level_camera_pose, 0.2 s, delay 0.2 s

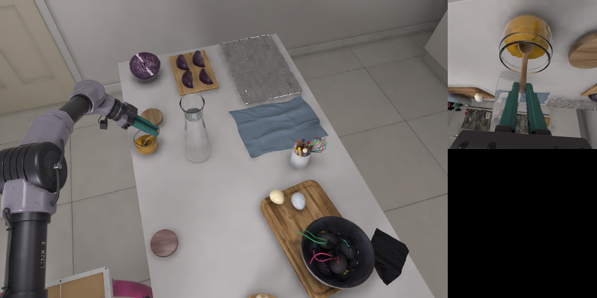R -246 920 710, 70 71 1, -6 5 100, 12. Camera 1013, 0 82 57, 100 0 0
R439730427570571501494505600012

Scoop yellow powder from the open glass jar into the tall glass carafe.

R439730427570571501494505600007
